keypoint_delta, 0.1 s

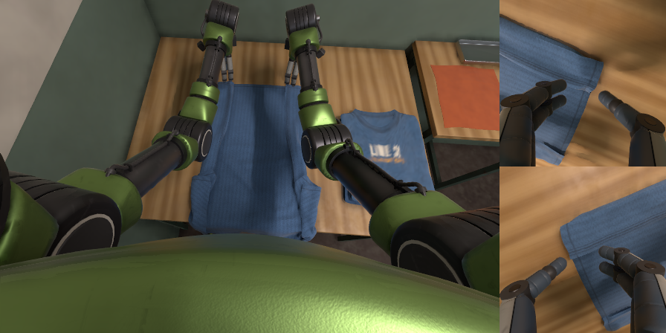R 158 671 598, -1 98 -18, -33 -17 -93, 42, tips 0 -30 145, 12 29 147, -12 29 146. L -88 669 617, -1 99 -17, -18 17 97, 42, tips 0 30 145, 12 -29 147, -12 -29 147. Base. Camera 748, 0 94 34, 100 0 0

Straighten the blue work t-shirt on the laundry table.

R500505500498499496501501505t500500500i500499499m500500500 L500506500501499496499501505t500500500i500500500m500500500 B500500500
